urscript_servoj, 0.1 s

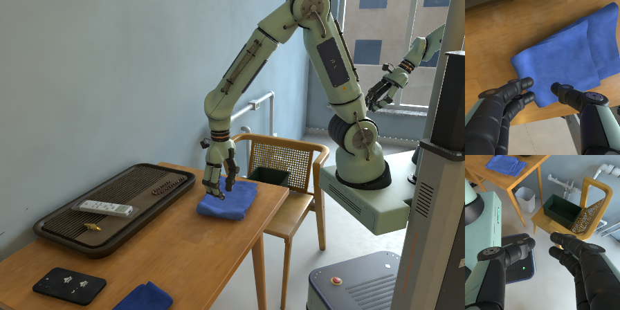R joints -11 -8 -5 141 14 46 -12, 361 -93 974, 12 61 -78, 97 -23 -3, 26, tips 0 -25 176, 15 23 178, -15 24 178. L joints 82 0 8 124 -20 43 46, 154 626 833, 0 0 -100, 57 -82 0, 30, tips 0 27 177, 15 -26 178, -15 -26 178. Torso joints 399. Camera -782 872 1384, 87 -26 -41, -30 -95 -4
servoj([-0.1908, -0.1312, -0.0840, 2.4665, 0.2437, 0.8086, -0.2164]) # right
rq_move(211) # right
set_thumb([0.000, -0.025, 0.176]) # right
set_index([0.015, 0.023, 0.178]) # right
set_middle([-0.015, 0.024, 0.178]) # right
servoj([1.4355, -0.0003, 0.1362, 2.1663, -0.3550, 0.7453, 0.7999]) # left
rq_move(204) # left
set_thumb([0.000, 0.027, 0.177]) # left
set_index([0.015, -0.026, 0.178]) # left
set_middle([-0.015, -0.026, 0.178]) # left
set_torso([0.399])

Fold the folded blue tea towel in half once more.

servoj([1.3750, -0.0328, 0.1873, 2.2208, -0.3991, 0.7399, 1.0932]) # left
rq_move(203) # left
